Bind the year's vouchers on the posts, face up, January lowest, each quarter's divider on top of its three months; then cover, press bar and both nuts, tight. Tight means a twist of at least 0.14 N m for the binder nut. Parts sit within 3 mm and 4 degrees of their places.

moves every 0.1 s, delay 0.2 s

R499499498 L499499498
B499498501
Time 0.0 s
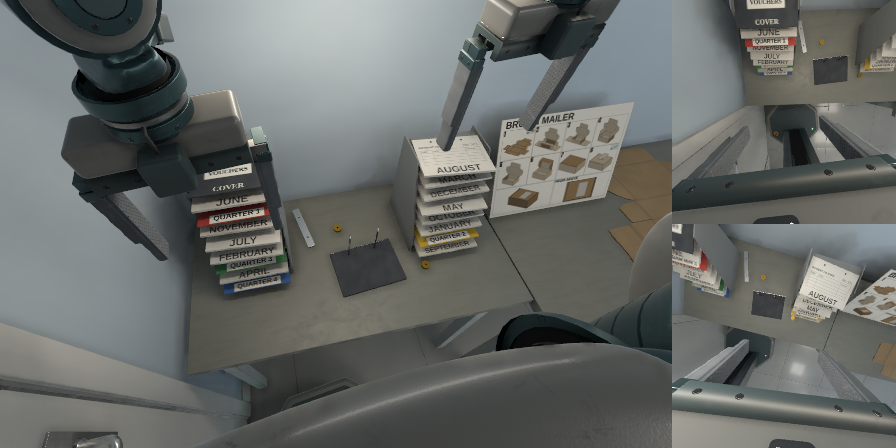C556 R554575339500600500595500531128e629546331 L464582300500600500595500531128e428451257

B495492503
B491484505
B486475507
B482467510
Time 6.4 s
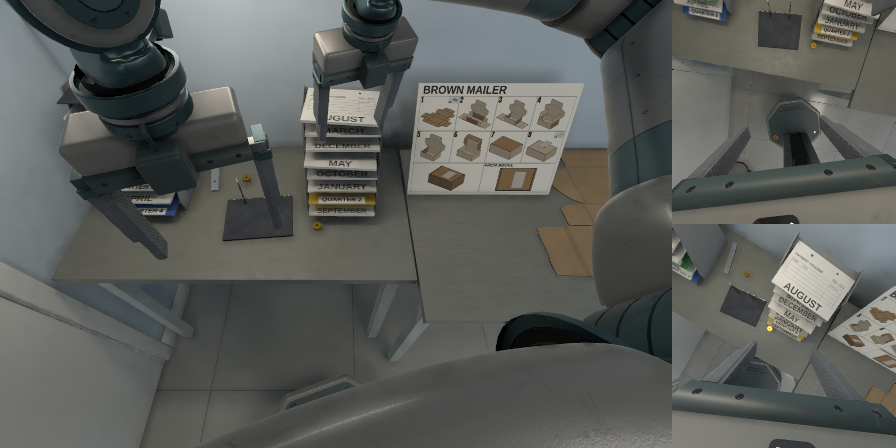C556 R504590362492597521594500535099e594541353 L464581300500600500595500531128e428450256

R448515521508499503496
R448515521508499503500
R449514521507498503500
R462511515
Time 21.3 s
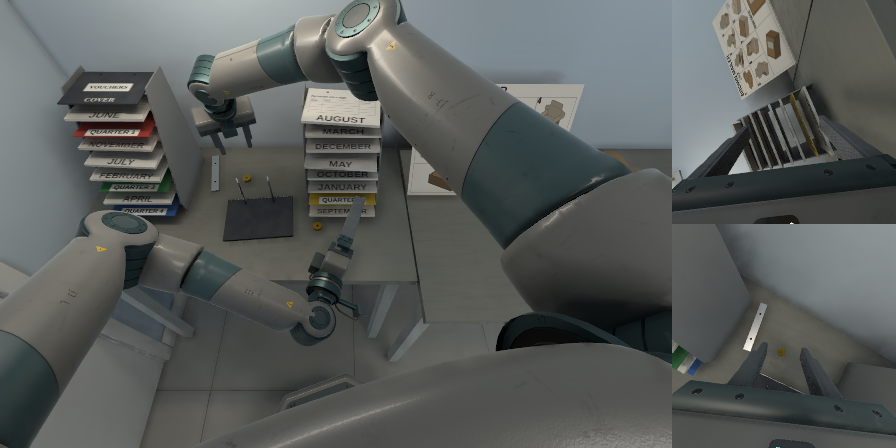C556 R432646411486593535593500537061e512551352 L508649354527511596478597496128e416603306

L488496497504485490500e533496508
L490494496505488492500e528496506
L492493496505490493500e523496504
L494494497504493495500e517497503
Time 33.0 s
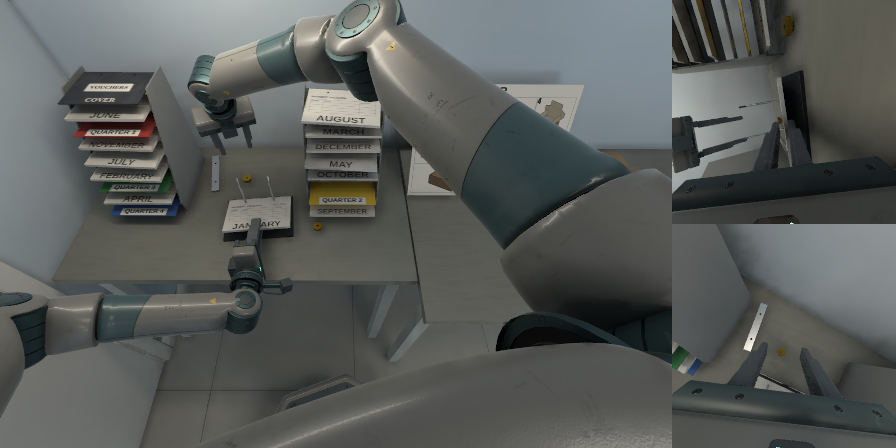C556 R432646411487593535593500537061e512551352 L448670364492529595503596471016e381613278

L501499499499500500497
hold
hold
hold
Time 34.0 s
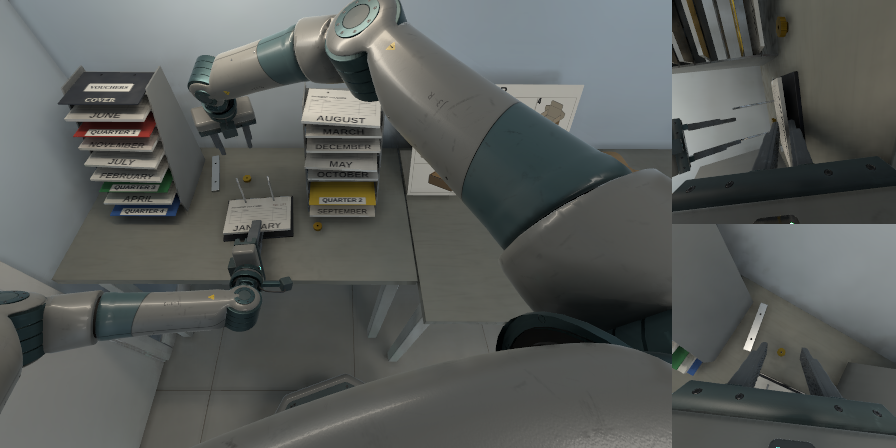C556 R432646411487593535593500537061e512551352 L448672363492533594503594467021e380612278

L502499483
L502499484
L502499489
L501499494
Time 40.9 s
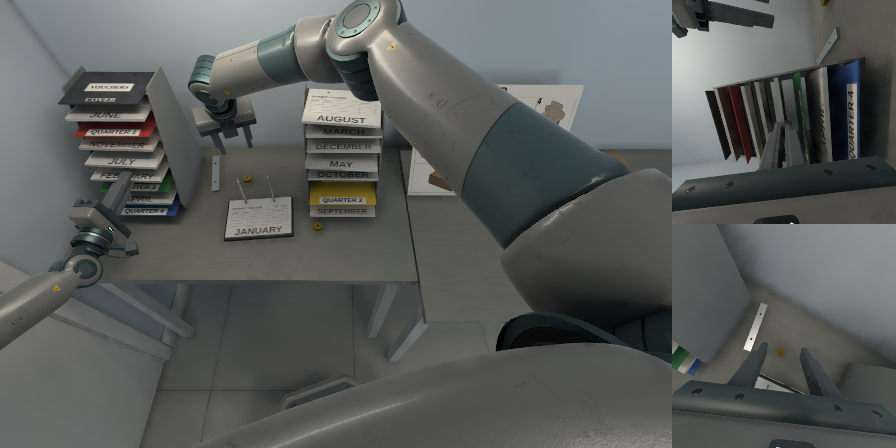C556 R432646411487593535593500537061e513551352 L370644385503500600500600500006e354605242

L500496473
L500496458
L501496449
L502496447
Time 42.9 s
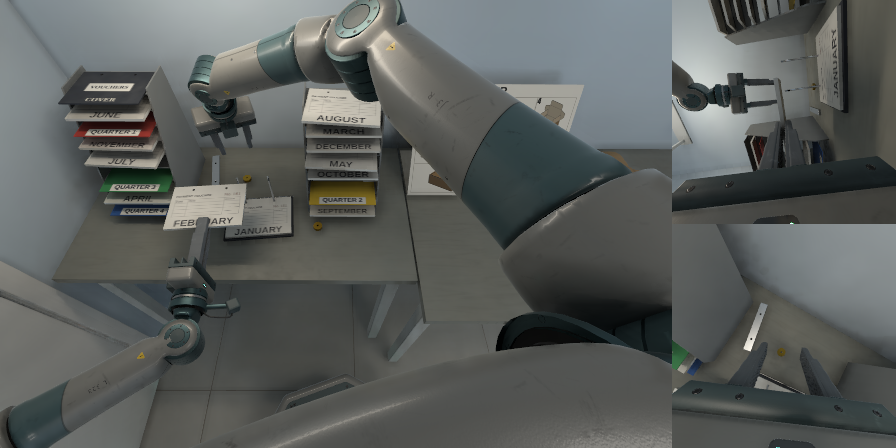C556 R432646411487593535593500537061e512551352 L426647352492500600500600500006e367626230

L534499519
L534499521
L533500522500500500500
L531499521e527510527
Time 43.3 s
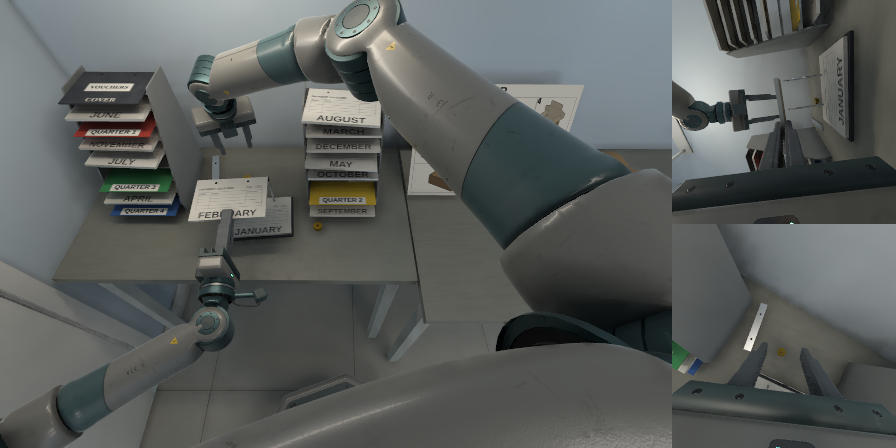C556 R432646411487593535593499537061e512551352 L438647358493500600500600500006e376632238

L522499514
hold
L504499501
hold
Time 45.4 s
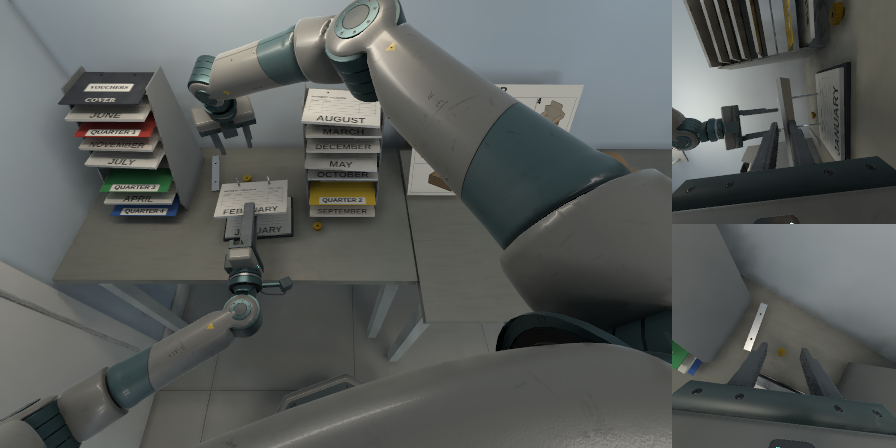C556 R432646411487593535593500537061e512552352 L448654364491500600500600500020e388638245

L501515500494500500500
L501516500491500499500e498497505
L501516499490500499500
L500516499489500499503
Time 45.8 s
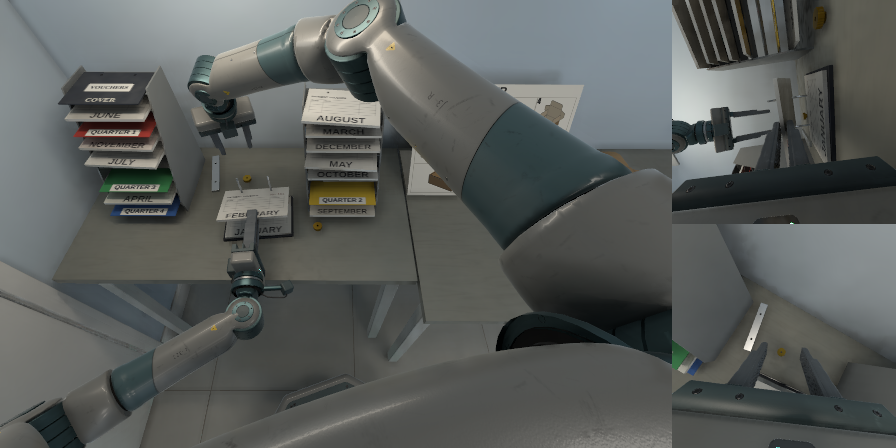C556 R432646411487593535593500537061e512552352 L448659364491505599500600495012e389639245

L501517498489500499500
L501516498489500499500
L501516498489500499500
L501515499489500499500
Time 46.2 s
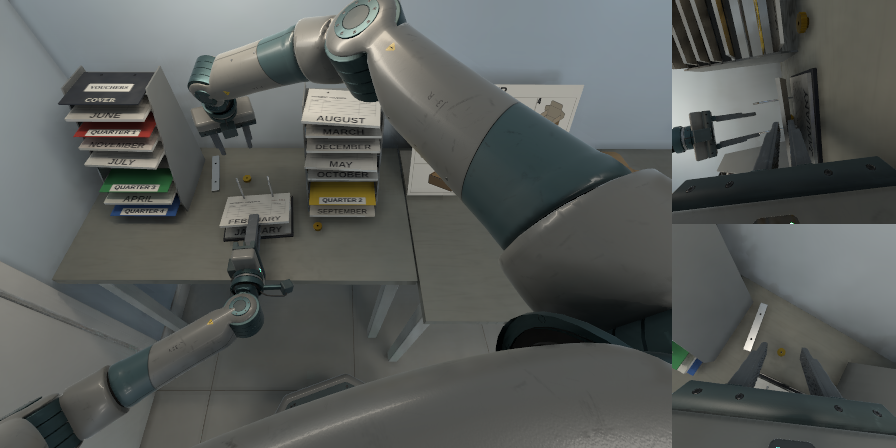C556 R432646411487593535593500537061e512552352 L448666364491519598502598481015e388638246

L501510499
L501504499496500500505
hold
L501499499500500500496
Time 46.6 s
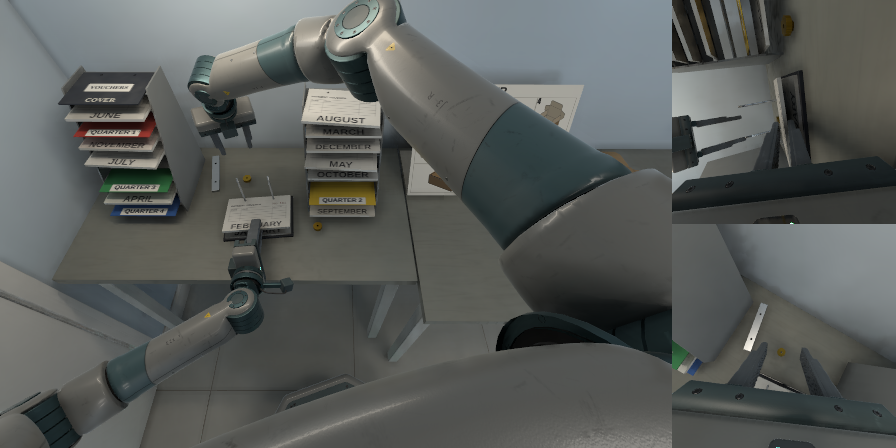C556 R432646411487593535593500537061e512552352 L448670364491529595503596472015e388637248

L501499500500500500500
hold
L501499500
hold
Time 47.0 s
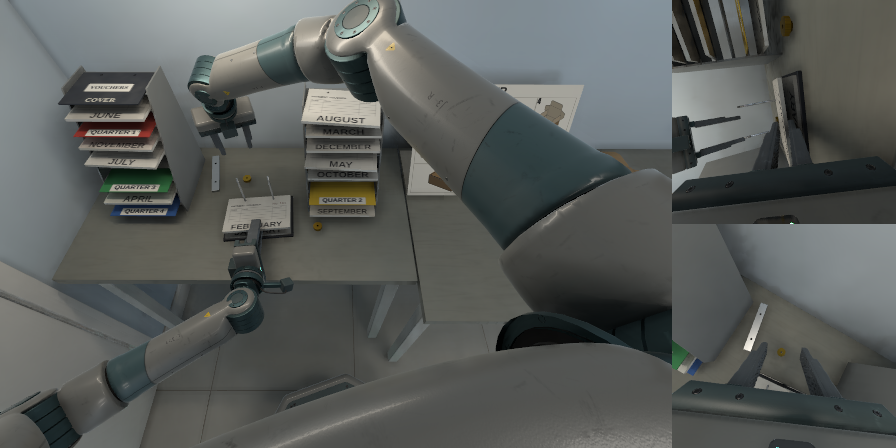C556 R432646411487593535593500537061e512552352 L448670364491529595503596471016e388637248

hold
L502499494
L502499488500500500505
L503499484
L503499483
L503500483e496501493
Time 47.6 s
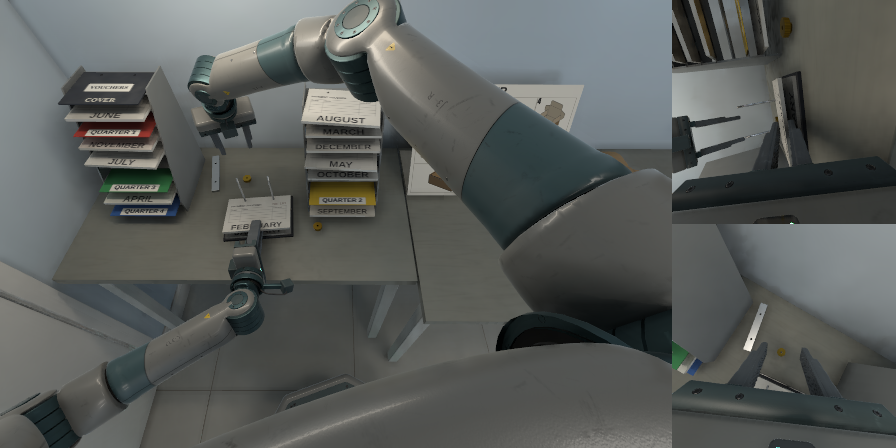C556 R432646411487593535593500537061e512552352 L448670362491529595503596471018e387637247

L502499484
L501499489
hold
L501499498500500500503
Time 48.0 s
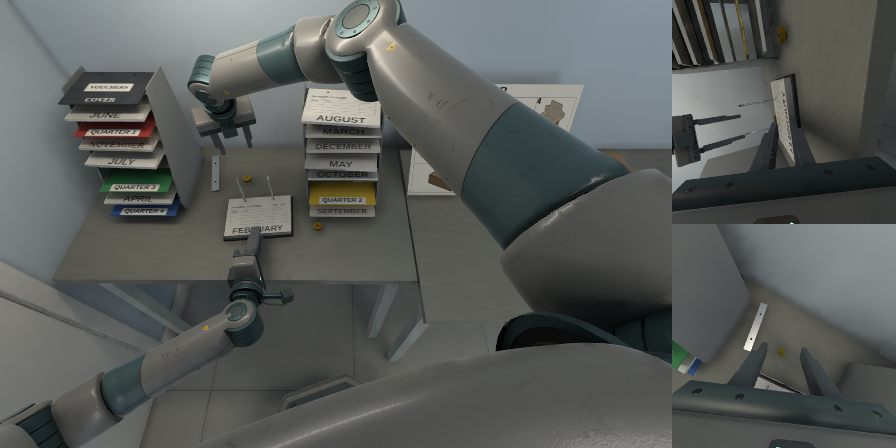C556 R432646411487593535593500537061e512551352 L449670357491530595503596471021e386638244

hold
L501499500500500500495
hold
hold
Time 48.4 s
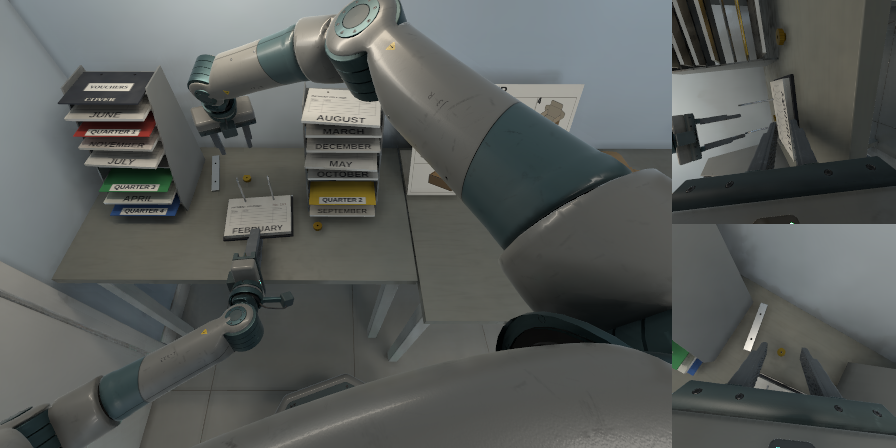C556 R432646411487593535593500537061e512551352 L449670355491530595503596471024e386638243

hold
L516485504503501501500
L532471509505502501500
L544461512507502501500
L546458514507502500500e528505526
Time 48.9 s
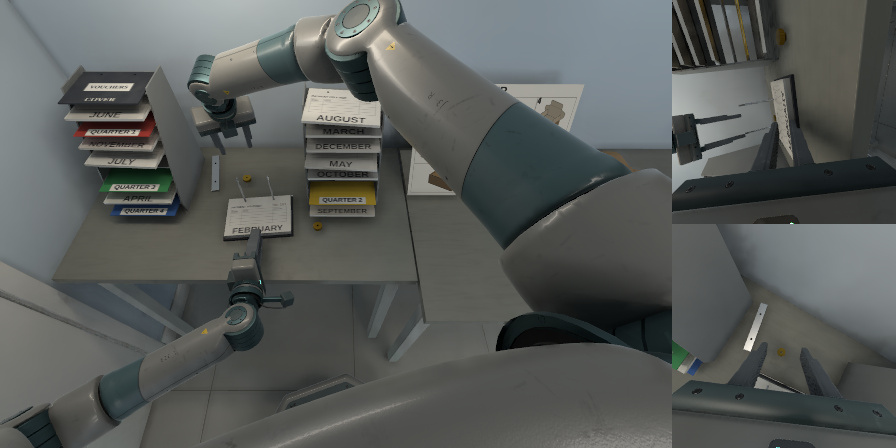C556 R432646411487593535593500537061e512551352 L450669356492529595503596471019e387638243

L546457514507502500500
L546457513507502500503
L546458512507502501500
L546458513507503500496e532501529
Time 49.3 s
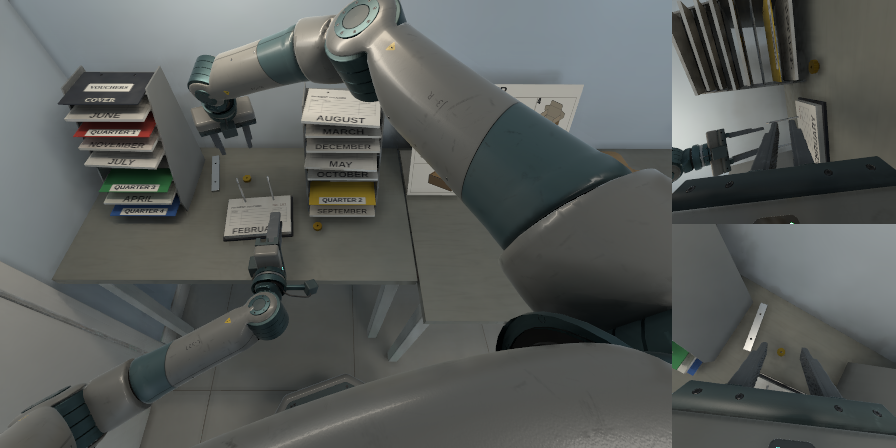C556 R432646411487593535593500537061e512552352 L465655361494521598502598479019e396641251

L545458513507503500500
L545459513507503500500
L545459513507502501500e535496529
L545459513507502501500
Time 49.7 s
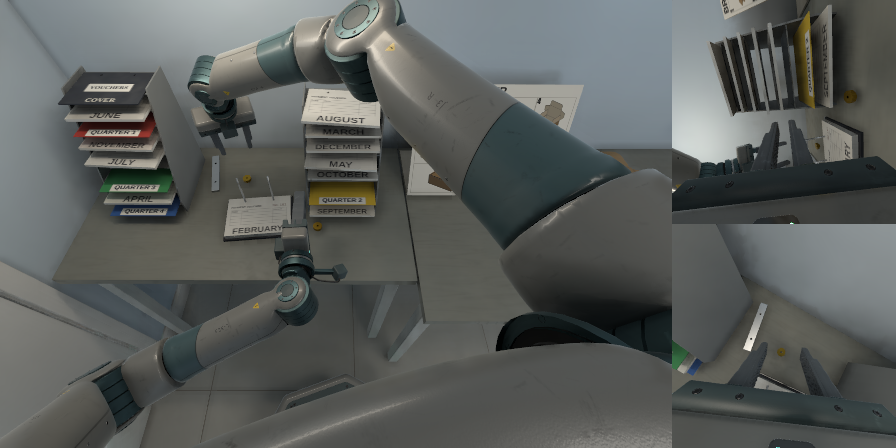C556 R432646411487593535593500537061e512552352 L481641365497513599501599487018e408642261

L543460515507502500500
L539465517507503500503
L529474522505502500500
L518483526503501500497e516487524
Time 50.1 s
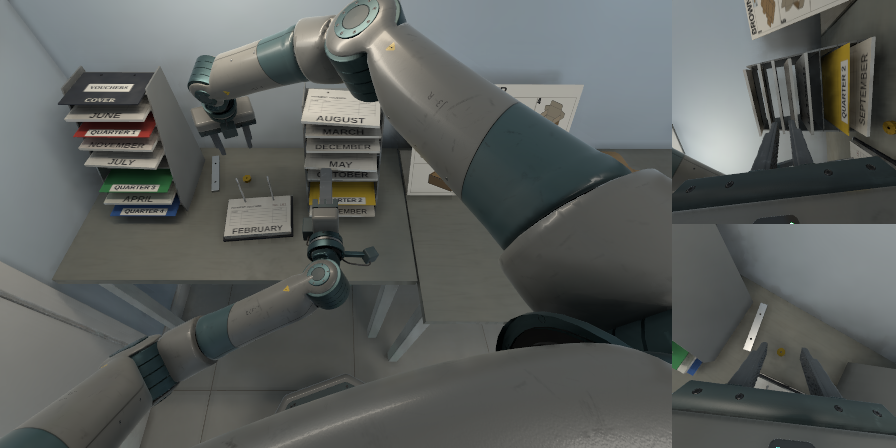C556 R432646411487593535593500537061e512552352 L496627370499505600500600495018e421640270

L509491530
L504496532
L501498530
L500498526
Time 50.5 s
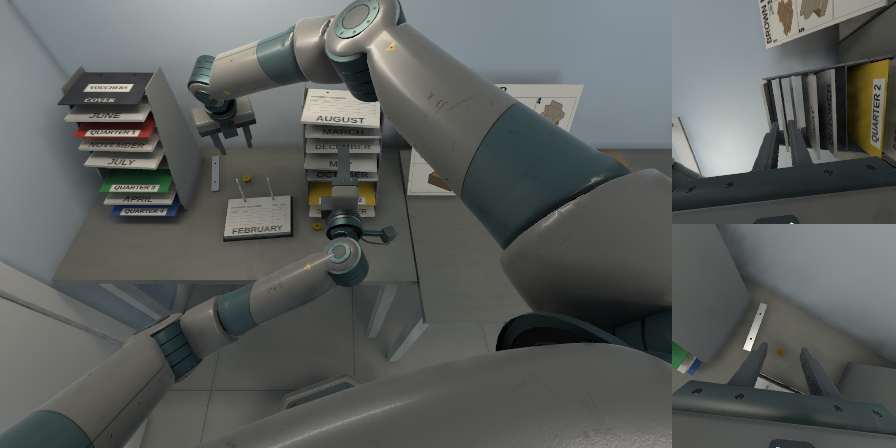C556 R432646411486593535593500537061e512552352 L504620379500500600500600500017e428637278

L500498522
L500499519
L500499518
L500499516
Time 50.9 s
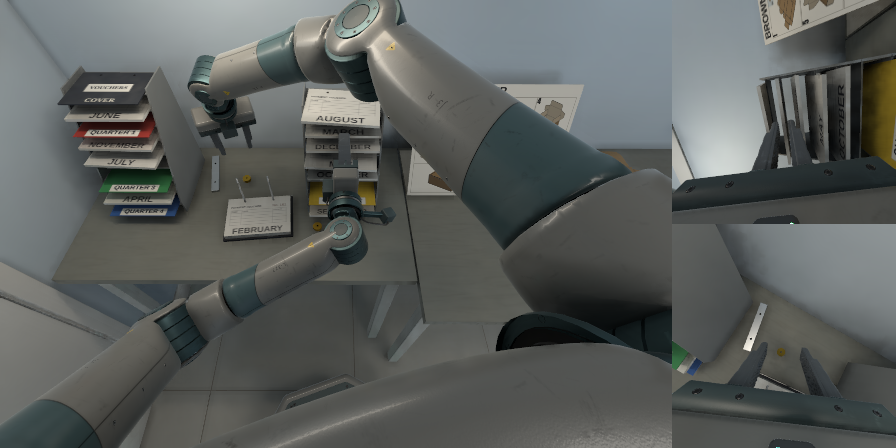C556 R432646411486593535593500537061e512551352 L505620389500500600500600500017e430633283

L500499510
hold
L500499500
hold
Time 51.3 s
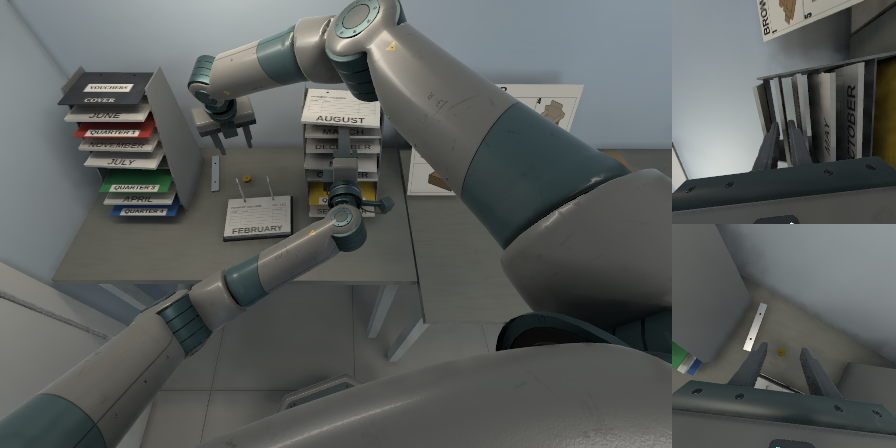C556 R432646411486593535593500537061e512551352 L505620395501500600500600500017e432631285

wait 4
L499498498
hold
L499499499
Le497497504
hold
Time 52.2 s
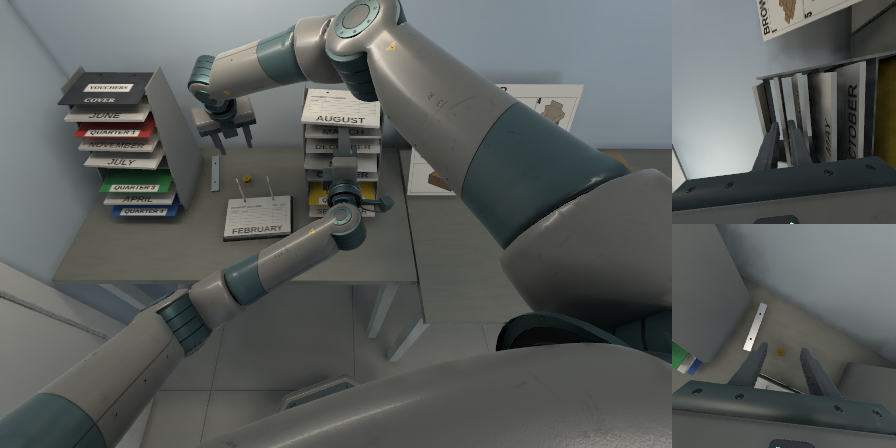C556 R432646411486593535593500537061e512551352 L504619396501500600500600500017e432631286

L500499499500500500483
hold
hold
hold
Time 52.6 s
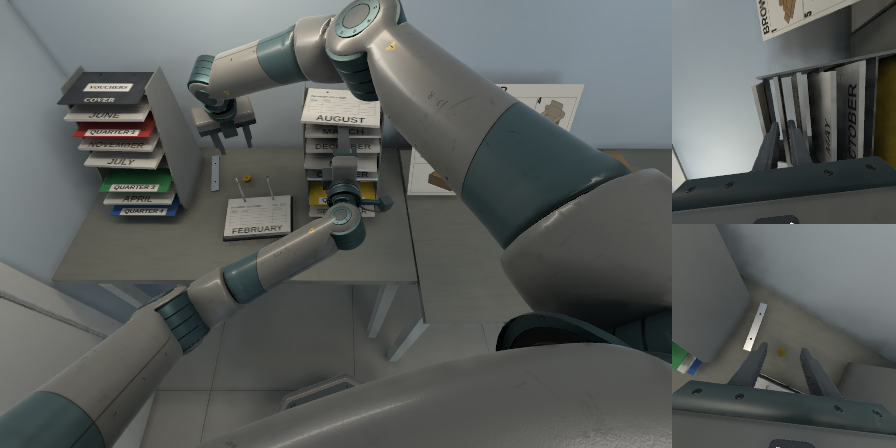C556 R432646411486593535593500537061e512551352 L504619396501500600500600500009e431630286

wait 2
L500497494
L500496487
L500495472
L499496458
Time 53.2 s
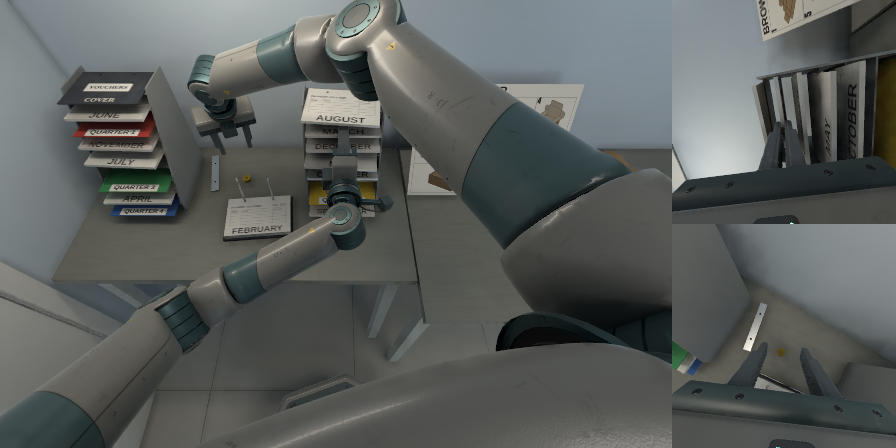C556 R432646411486593535593500537061e512551352 L504619395501500600500600500006e431631286

L499497449
L499497446e490516475
L498498446
L494498447
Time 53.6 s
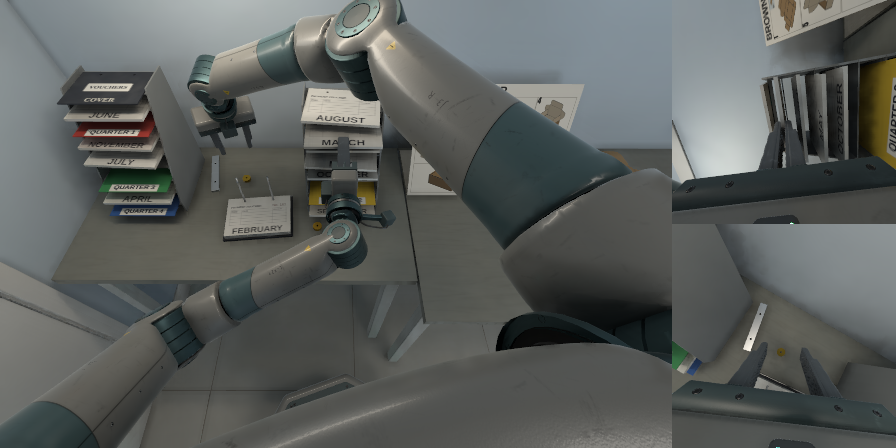C556 R432646411486593535593500537061e512551352 L504618383501501600500600499006e428635280

L484501451
L473502456e470510472
L464511464501499500500
L458520470501498500500
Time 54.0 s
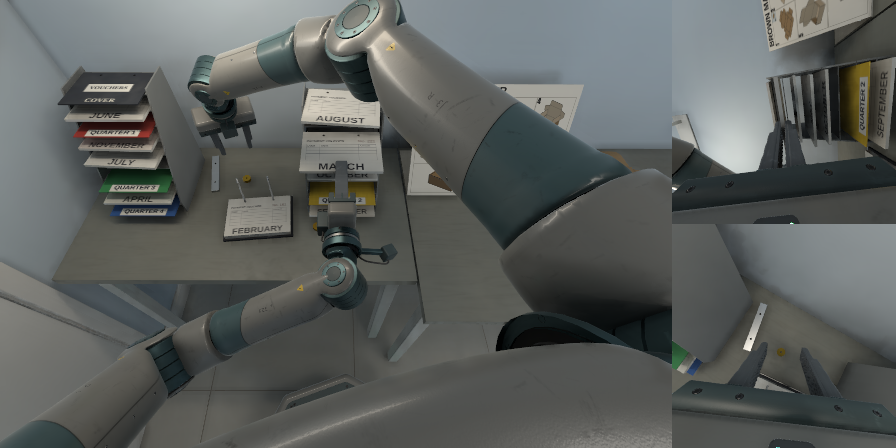C556 R432646411486593535593500537061e512552352 L502619365501501600500600499006e424641271

L454528476501497501500e459504466
L452533479501496501500
L452535481501496500500e460499467
L452536483500496500500
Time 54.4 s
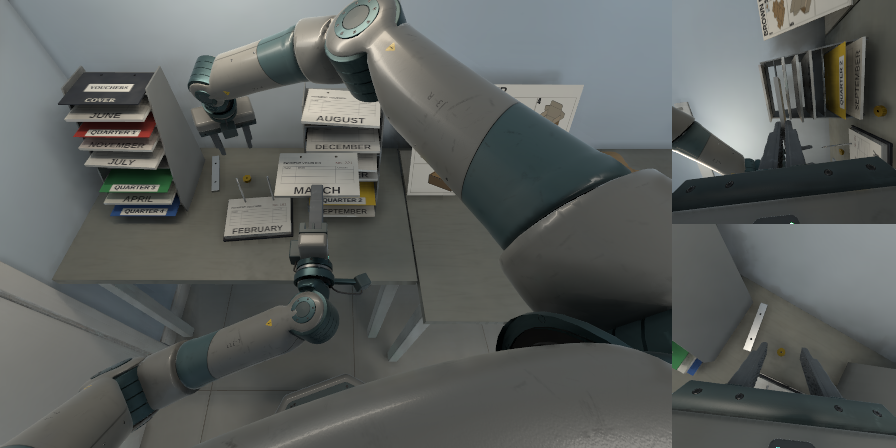C556 R432646411486593535593500537061e512552352 L488625354499501600500600499006e411643259

L453534488500496500500
L455530494500496500500
L460524504e474490488
L466518512500498500500
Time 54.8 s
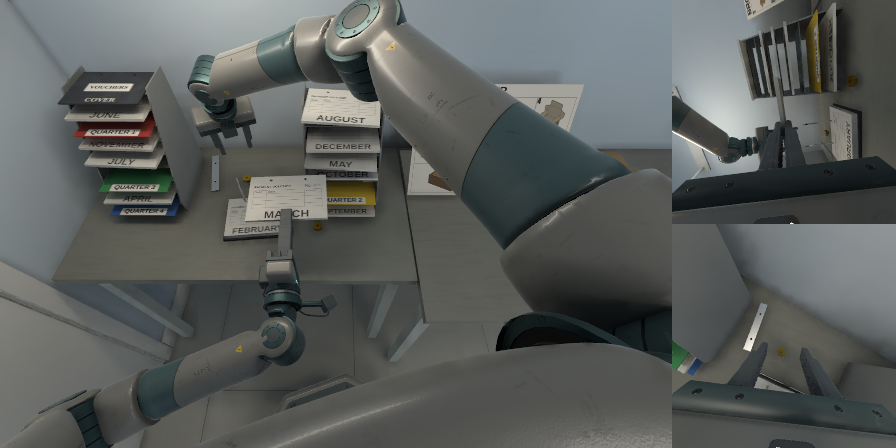C556 R432646411486593535593500537061e512551352 L471637348495500600500600500006e397643247

L470512522
L472508528
L472505532e485486515
L475504532
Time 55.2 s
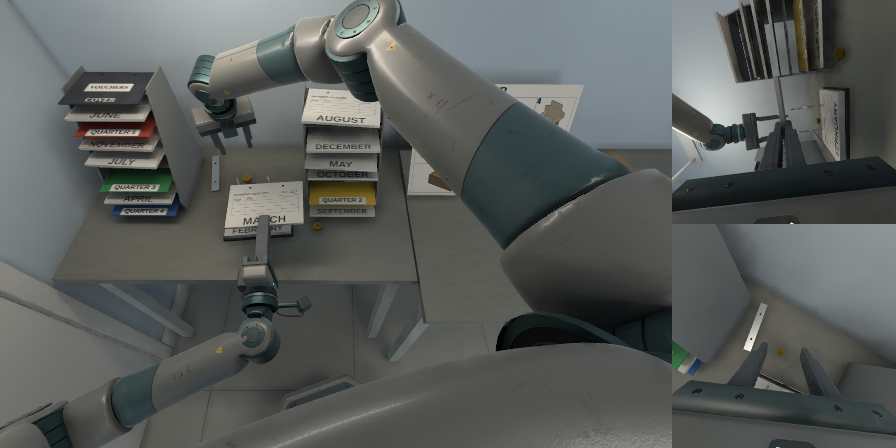C556 R432646411487593535593500537061e512552352 L458645352492500600500600500006e389639244

L481502524
L489501515
L496499506
hold
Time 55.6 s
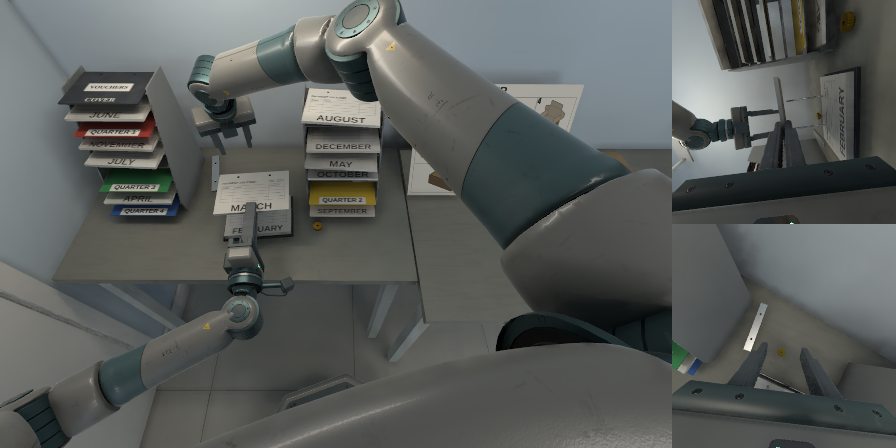C556 R432646411487593535593500537061e512551352 L449647363492500600500600500006e385635249

hold
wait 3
L502499499
hold
hold
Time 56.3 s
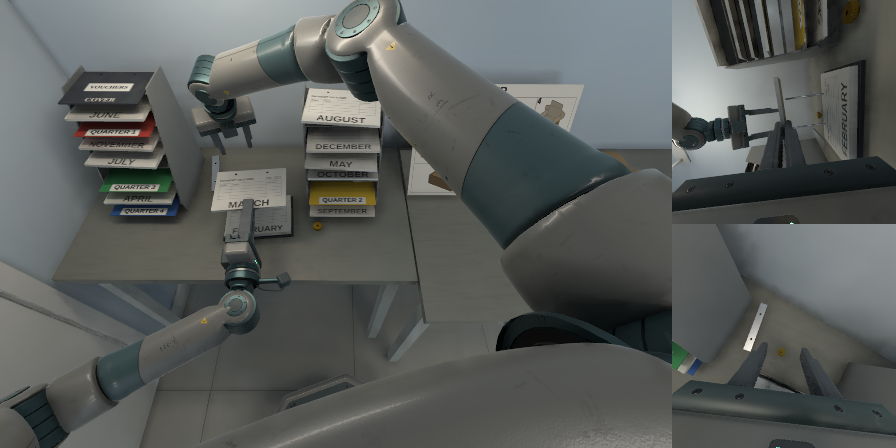C556 R432646411487593535593500537061e512551352 L448647364492500600500600500006e384635249

hold
L500500499
L499501498
L499503498
L500504498
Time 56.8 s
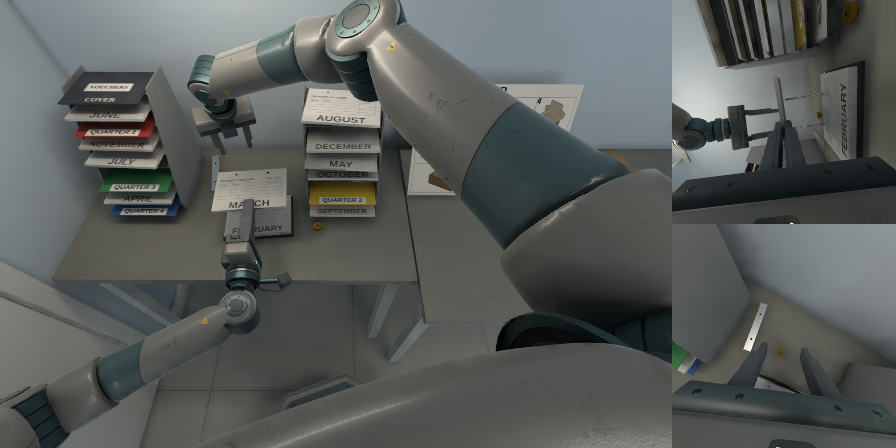C556 R432646411487593535593500537061e512551352 L448647364492500600500600500006e385635249

L501504499
L501504499
L501505499
L501505499
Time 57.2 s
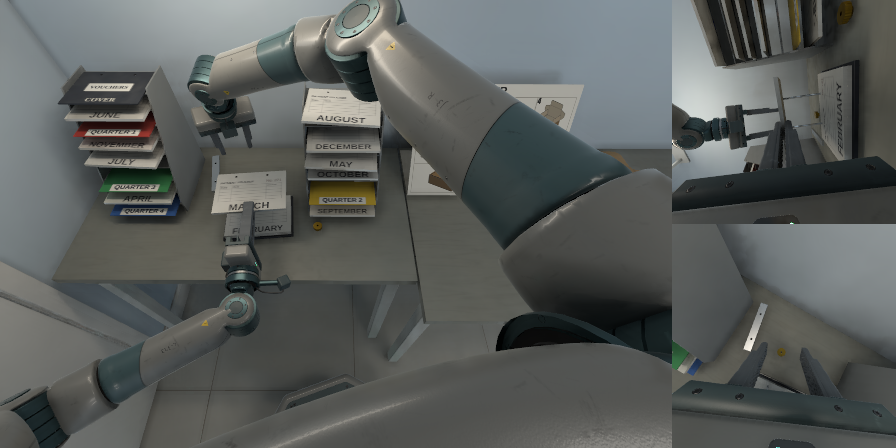C556 R432646411487593535593500537061e512551352 L448649364492500600500600500006e385635249

L501505499
L501504499
hold
hold
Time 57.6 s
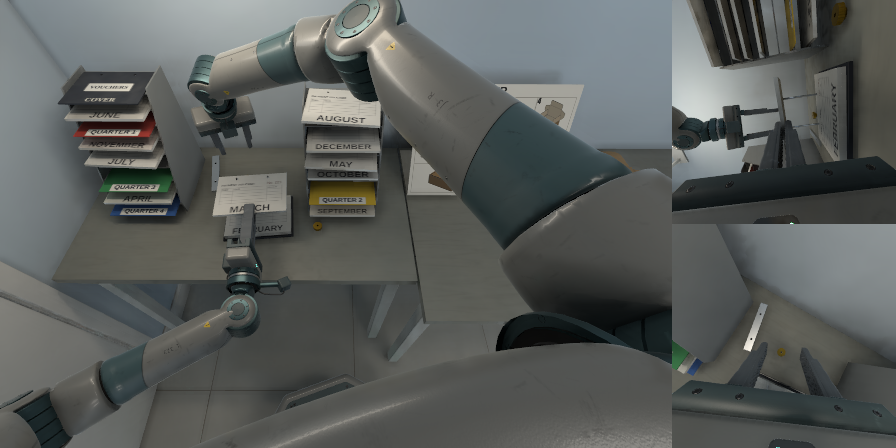C556 R432646411487593535593500537061e512551352 L448651364492500600500600500006e385636248

hold
L501505500
L501512500500500500514
L501517500499500500504
L501518499498500500500e503501502
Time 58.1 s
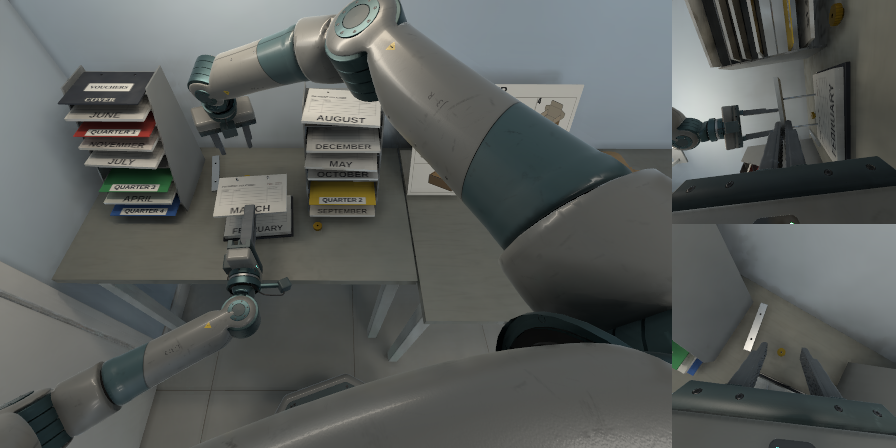C556 R432646411487593535593500537061e512551352 L448652364492500600500600500006e386636248

L501517499495500500500
L501517500491500500504
L501518499488500499500
L501518498488500499500
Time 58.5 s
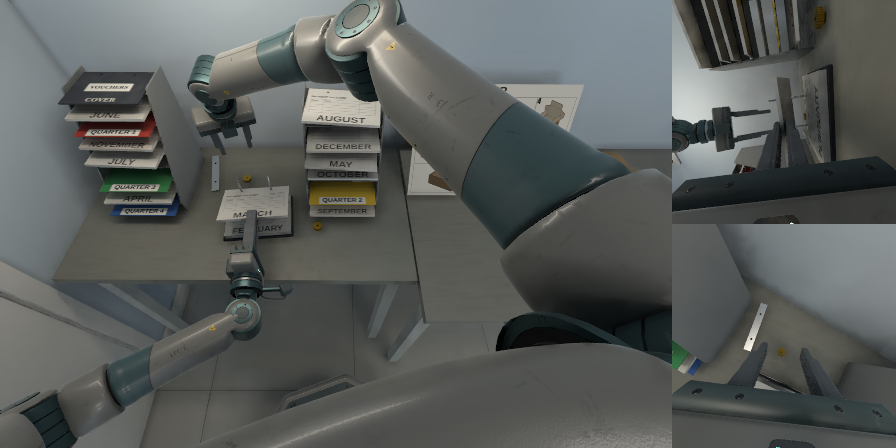C556 R432646411487593535593500537061e512551352 L447660364492504600500600496011e387637248

L501518498488500499500
L501517498489500499500
L501511499492500499500
L501505499496500500505
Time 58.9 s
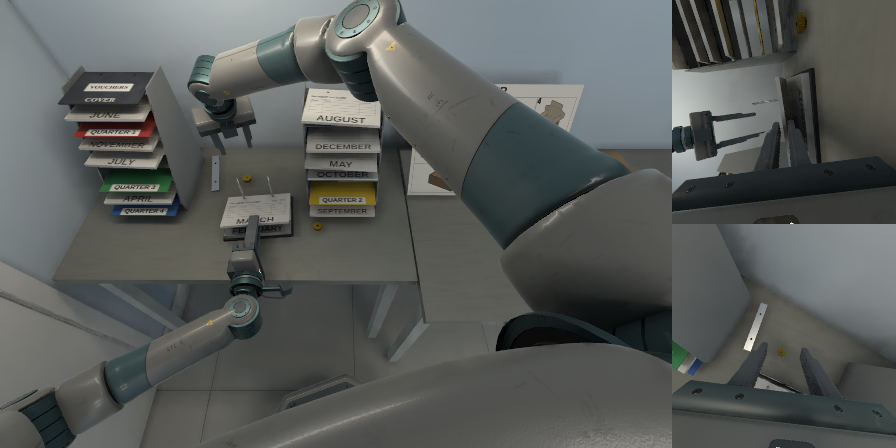C556 R432646411487593535593500537061e512551352 L448666364492517598501599483014e386636249

hold
L500499499499500500497
hold
L500499499500500500500
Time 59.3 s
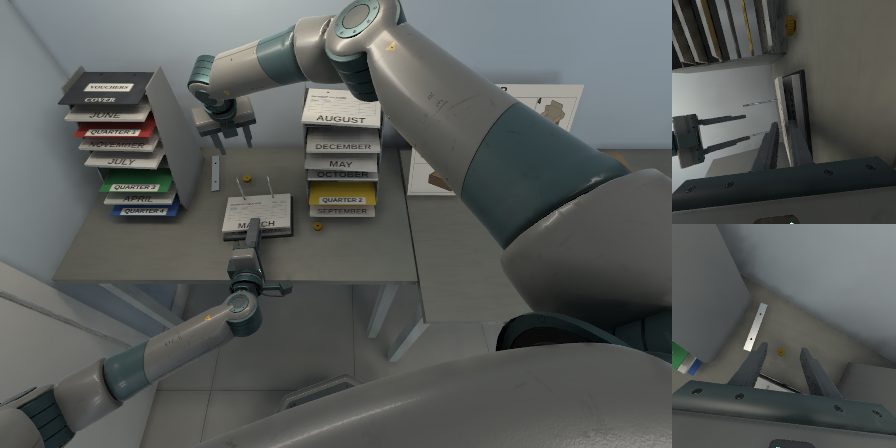C556 R432646411487593535593500537061e512551352 L448669364492524597502597476019e386636249

hold
hold
hold
L502499494
L502499489500500500505
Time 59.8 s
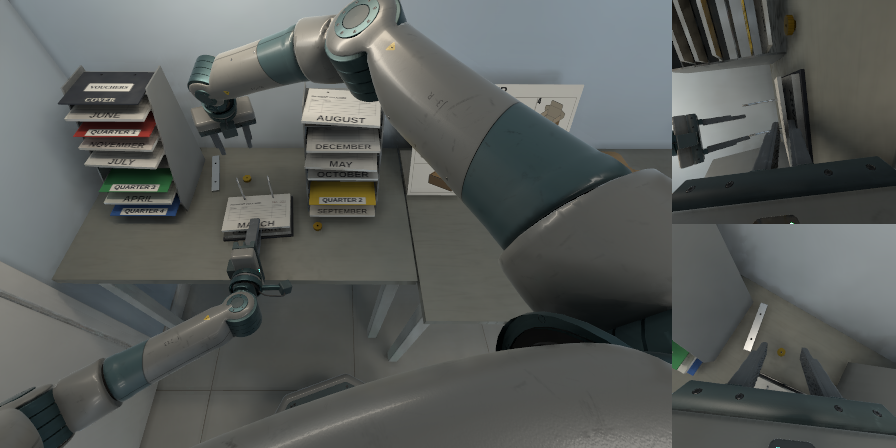C556 R432646411487593535593500537061e512551352 L447669363492524597502597476016e386635249

L502499484e496499494
L502500482
L502500482
L503500484
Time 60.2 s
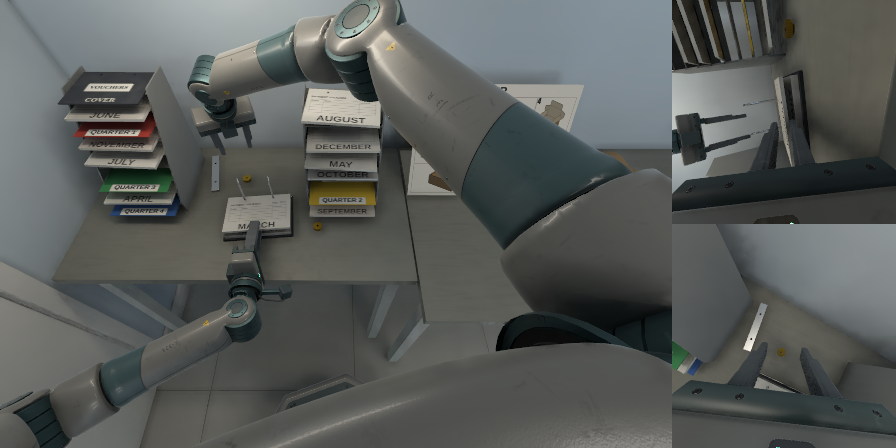C556 R432646411487593535593500537061e512551352 L448668360492524597502597476021e385636248

L502500489
L501499495500500500503
hold
L500499500500500500496
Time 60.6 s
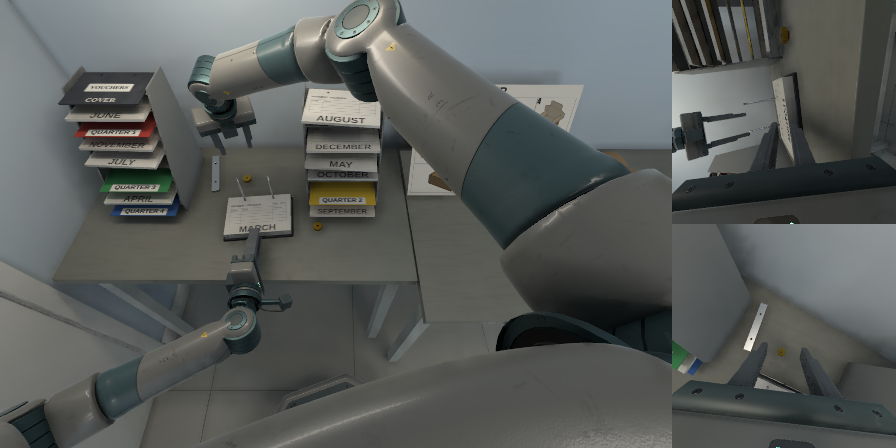C556 R432646411487593535593500537061e512552352 L448669355492524597502597476021e384636245

L501499499
L501499499
hold
hold
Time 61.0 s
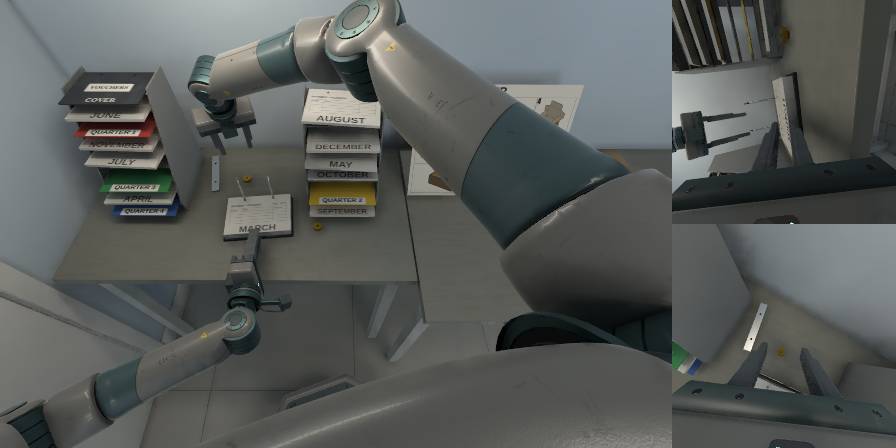C556 R432646411487593535593500537061e512552352 L448669355492524597502597476018e384636244

L483489503502501500500
L466478507503501501500
L451470509504501501503
L449468509505502500500e460469493
L449467509505502500495
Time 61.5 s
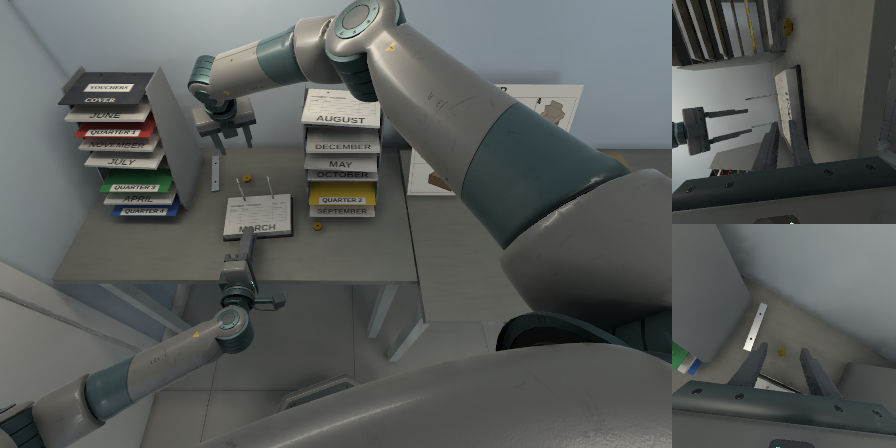C556 R432646411486593535593500537061e512552352 L443666356493523597502597477018e380634243

L450466510505502500494
L450466510505502500500
L449466509505502501500
L449467508505502501500e471467488
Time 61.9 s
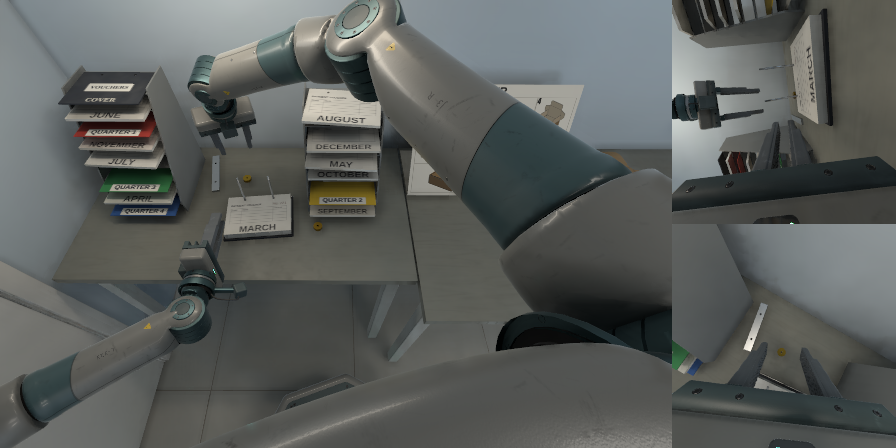C556 R432646411487593535593499537061e513552352 L425655360495518598501598483015e366623240

L450466508505501501500
L450467509505501500503
L450467509505501500500
L449467509505502500495
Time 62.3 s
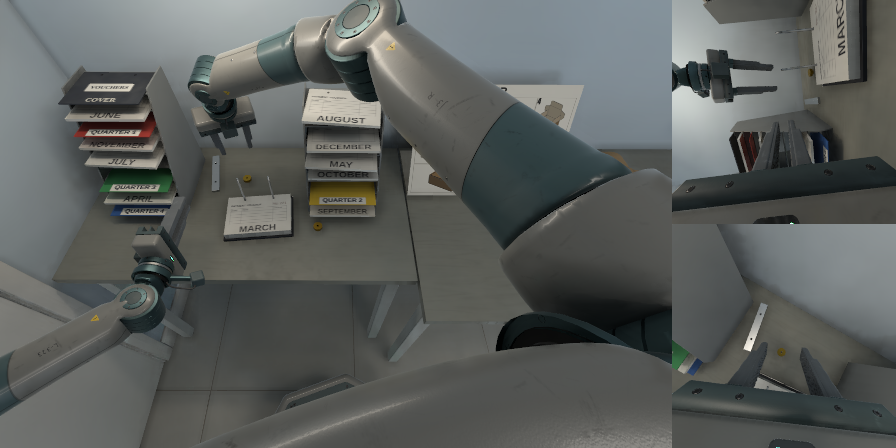C556 R432646411487593535593499537061e513552352 L407643363497512599500599488015e356611235

L450466509505502500494e482473488
L450466509504502501500
L452467510504501501504
L458472513504501501500
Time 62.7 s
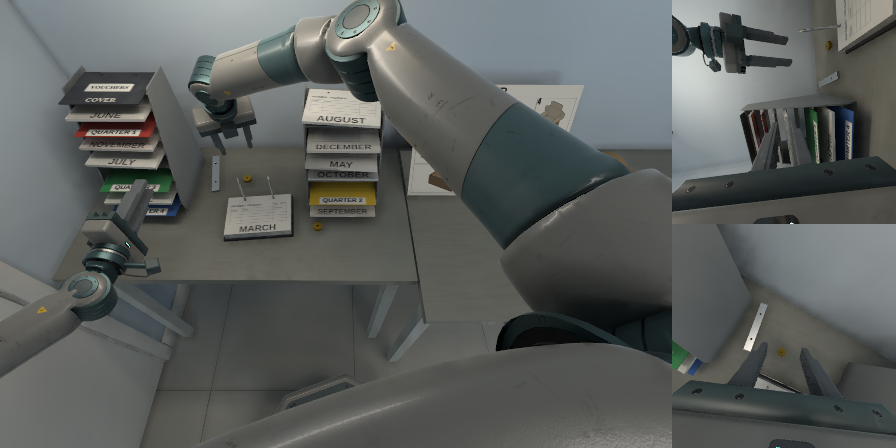C556 R432646411487593535593499537061e513552352 L387631367499505600501600495018e347599229

L467477519504501500500
L479484525
L489490529
L496494532
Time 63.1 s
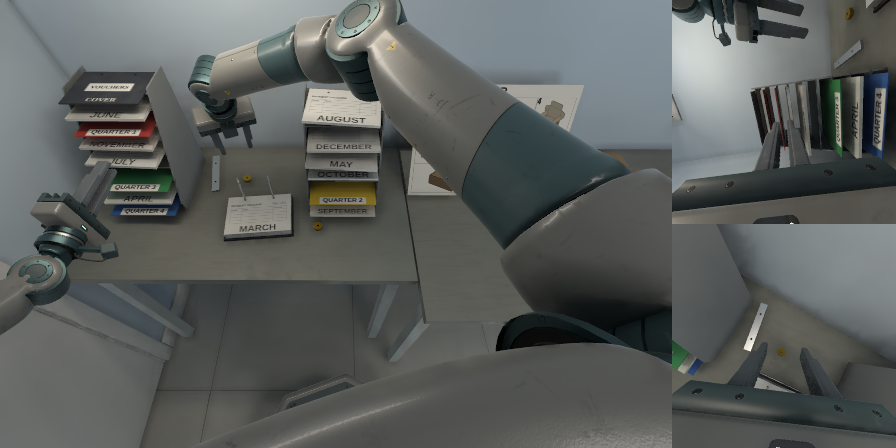C556 R432646411487593535593499537061e513551352 L373622372501501600500600499012e345596228

L499496534e509506532
L500498531
L501498528
L502499523
